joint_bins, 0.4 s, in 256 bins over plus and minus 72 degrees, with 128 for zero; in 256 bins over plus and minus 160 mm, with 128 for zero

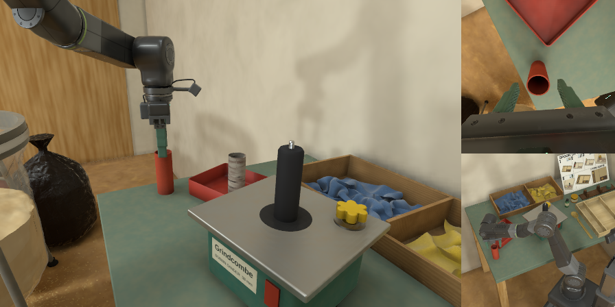R joints -23 32 72 0 76 -113, 568 144 125, 0 0 -100, -70 -72 0, 67. Torso joints 337. Camera 84 -404 377, 77 54 -35, 58 -82 1

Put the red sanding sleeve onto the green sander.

128 131 132 128 121 128 135 128
